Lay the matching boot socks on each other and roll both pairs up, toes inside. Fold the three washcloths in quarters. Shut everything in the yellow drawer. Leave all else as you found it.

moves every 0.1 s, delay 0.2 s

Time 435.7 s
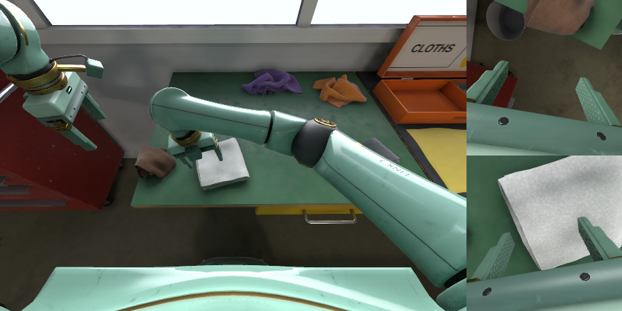C557 R480607317517598502597483517084e541561300 L417577319500600500518500402090e371536265 E500557

R524475512500492500500e525478512 L517498504500503500500
R531483517499486501497e531486509 L518498504500503500500
R535490522498484501500 L518498504500504500500
R537492525499483500495e534497503 L518498504500504500500
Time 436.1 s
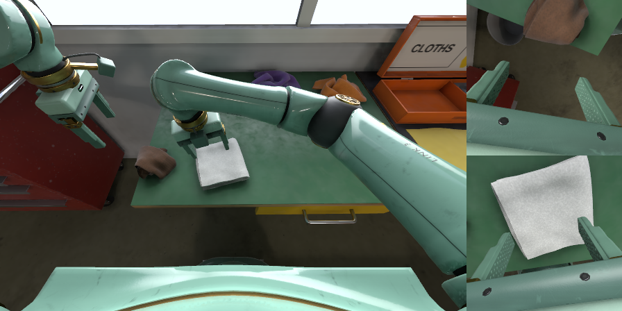C557 R487596320516599504596483523084e548551306 L423576320499600500514500401088e374536270 E500557

R538494526499483500500e533500501 L517498504500503500500
R538494528499483500500e532503499 L516498504501503500497
R538496527499484501500e531502498 L517498503501503500500
R538496525500484501497 L517498503500504499500
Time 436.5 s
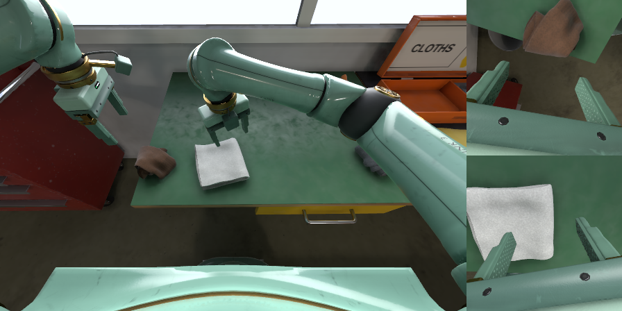C557 R502592330514599506588485546079e563550307 L430576322499600500509500400088e378536276 E500557

R539495525500483500500 L517498504500504499500
R539495525500483500500 L517499503500503500500
R539495525499483500500 L517499503500503500500
R540495525499483500497e521503493 L517498504500504500503
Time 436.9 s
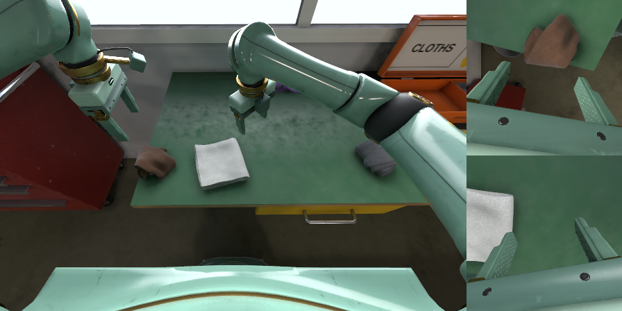C557 R518590341511599508574487566076e575552305 L437575324500600500503500400085e381536281 E500557

R540494525500483501507e520502494 L517499504500504500500
R539494525500484501500 L516499504500503500493
R539495525500484501500 L516499503500503500500
R538494525500483500497 L516498503500503500500
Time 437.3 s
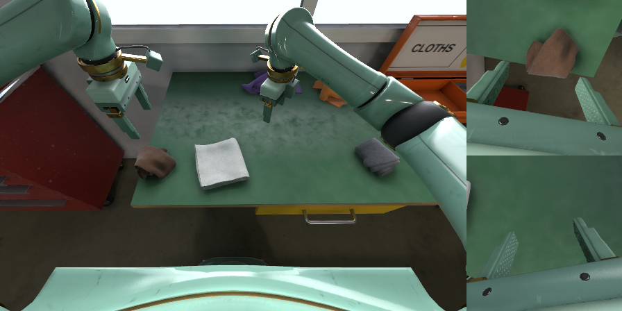C557 R534588352508599509556488582073e584553303 L444574325500600500498500400088e386536286 E500557

R537493525500483500507 L517498503500503500500e514503511
R536493523500484500500 L517498503501503500500
R530495519500487500500 L514499503501503499500
R520497513500491500500 L509499502
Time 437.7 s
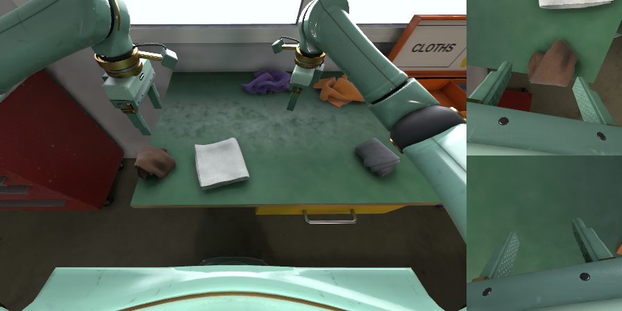C557 R550586363504599509535490593070e588554301 L451574327499600500494500400081e392536291 E500557

R509498507501495500500 L504499500500501500500
hold
hold
hold
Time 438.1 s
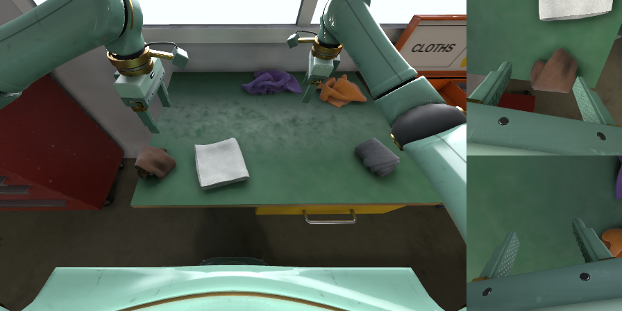C557 R560585369502600509521491597070e588553301 L455574328500600500491500400081e395537293 E500557

B501499501
B503494503
B507488507
B510482510
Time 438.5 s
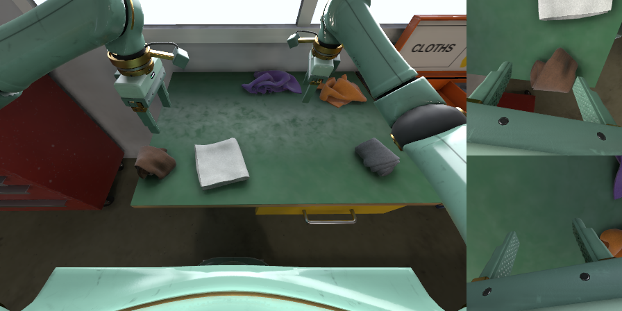C557 R560585369502599510521490597070e588554301 L456574328500600500491500400081e395537293 E500557

B513476513
B516471516
B519468519
B521465520
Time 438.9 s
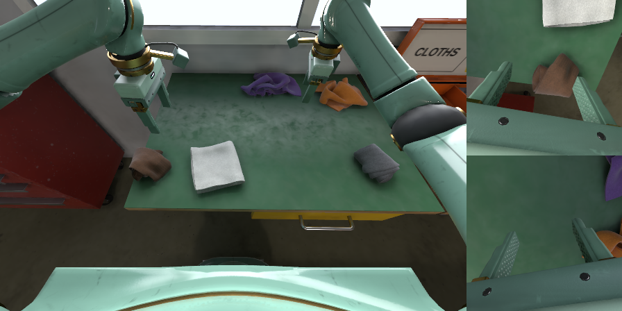C557 R560585369502599510521490597070e588554301 L456574328500600500491500400081e395537293 E500557

L500500500 B522462521
B522462522
B521463521
B521464520
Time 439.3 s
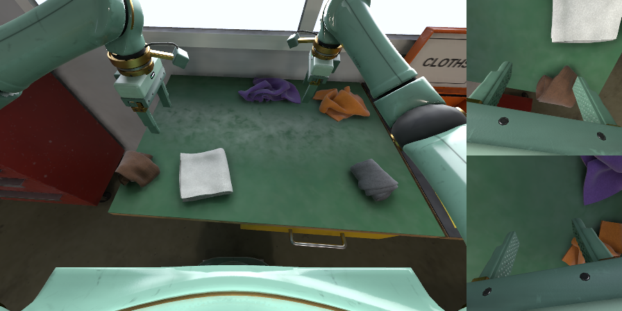C557 R560585369502599510521490597070e588554301 L456574328500600500491500400081e395537293 E500557

B519467519
B517470517
B514474514
B511481511
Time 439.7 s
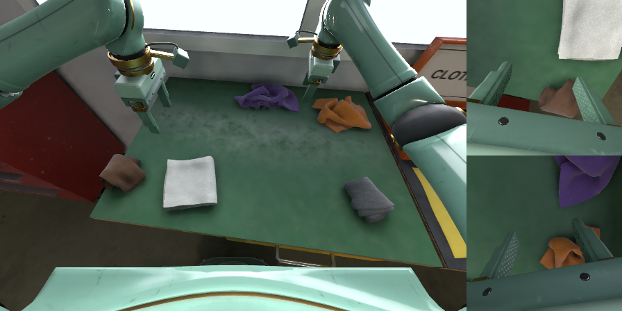C557 R560585369502600510521490597070e588554301 L455574328500600500491500400081e395537293 E500557

B507487507
B504493503
hold
hold
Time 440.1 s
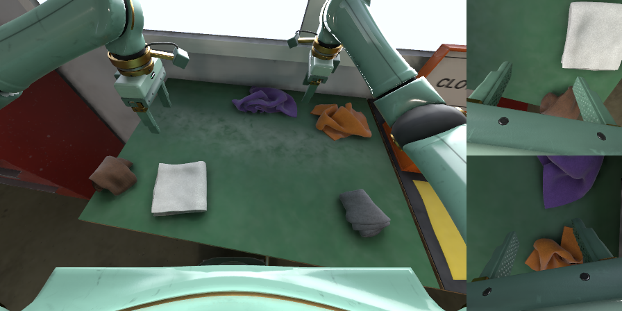C557 R560585369502600510521490597070e588554301 L455574328499600500491500400081e395537293 E500557

hold
R499505501500500500496
R498513502499501500488
R498521505
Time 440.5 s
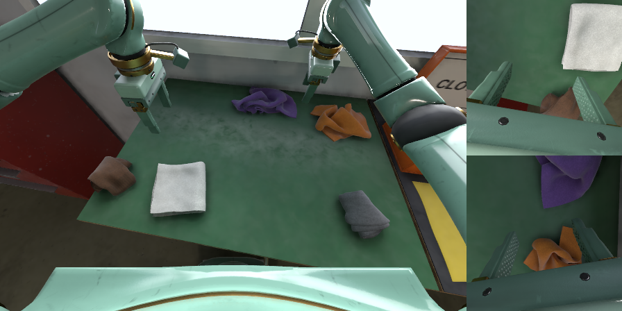C557 R560585369502599510521490597070e588554301 L456574328500600500491500400081e395537293 E500557

R498525507499501500493
R498527507
R498529506499501500492
R498529507499501500500
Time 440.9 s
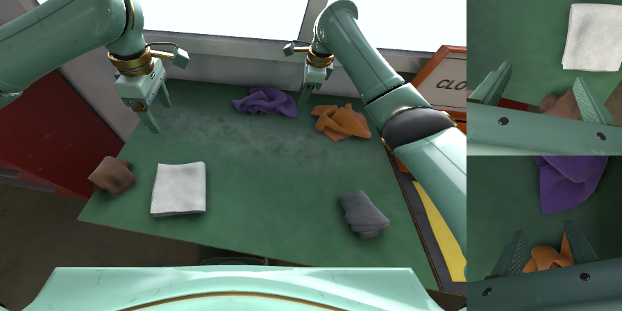C557 R559593371502600508522492597051e585556302 L456574328500600500491500400081e395537293 E500557

R498527507500501500500
R498528506500501500500
R500528504
R500523503
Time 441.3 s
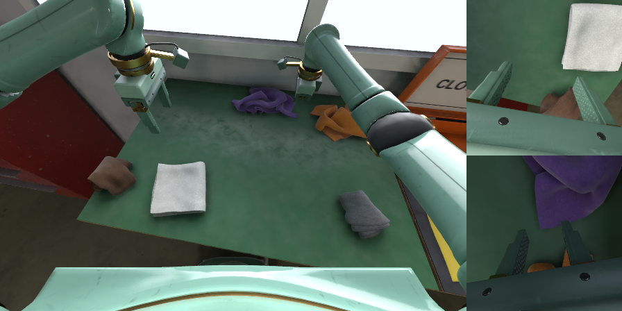C557 R558605374502600506523494597043e579559302 L456574328500600500491500400081e395537293 E500557

R501516501501500500503
R500507500
R500502500500500500496
hold
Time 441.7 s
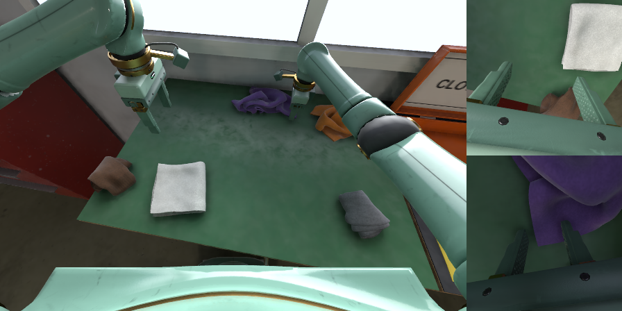C557 R558615375502600506524494597046e576561302 L456574328500600500491500400081e395537293 E500557

hold
hold
hold
R500501500501500500497
R501501500
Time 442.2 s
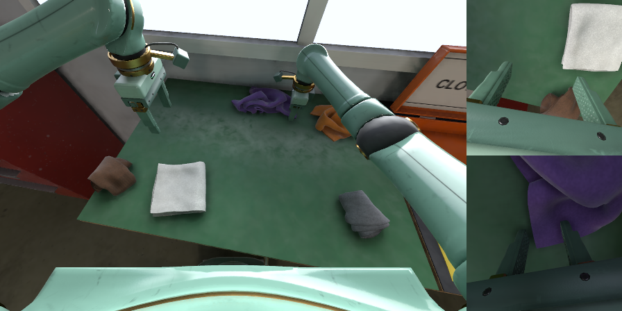C557 R558615376502600506524494597042e576561302 L456574328500600500491500400081e395537293 E500557

R501501501502500500494
R502501502502501500500
R502502503503501500493
R502502503503500499500
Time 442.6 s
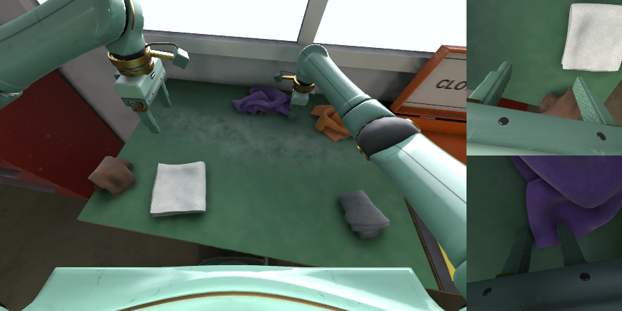C557 R558615376502600508524492597034e576562302 L456574328500600500491500400081e395537293 E500557

R502502503503500499493
R502502504503500499500
R502502504503500499493
R502502504503500499500
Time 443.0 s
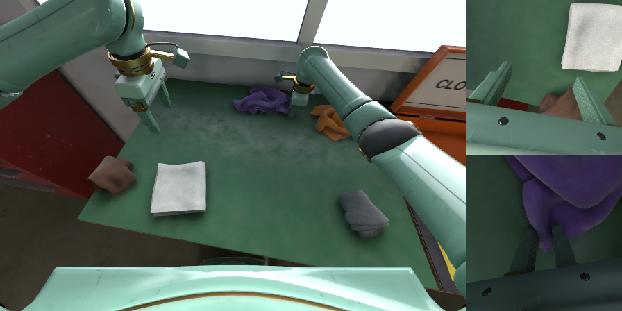C557 R558615377503599511524488596022e577562301 L456574328500600500491500400081e395537294 E500557

R502502504503500500494
R502502504504500499500
R502501503503500499497
R501501503502500500500
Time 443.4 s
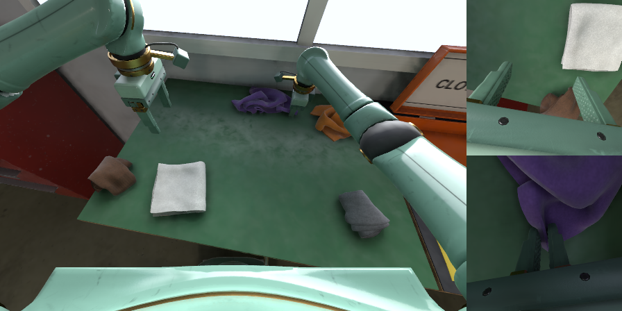C557 R559615378504599515524485596011e578563301 L456574328500600500491500400081e395537293 E500557

hold
R500501501501500500500
hold
hold
